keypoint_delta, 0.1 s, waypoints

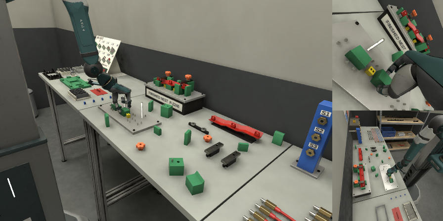R -185 420 916, 14 98 -15, 76 -1 65, 17, tips 16 24 124, 15 68 125, 7 45 63. Base. Camera 445, 1 42 91, 100 -3 0

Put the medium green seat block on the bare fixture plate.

R501500500496499496503499502t500497500i500503500m500500500 B501500501
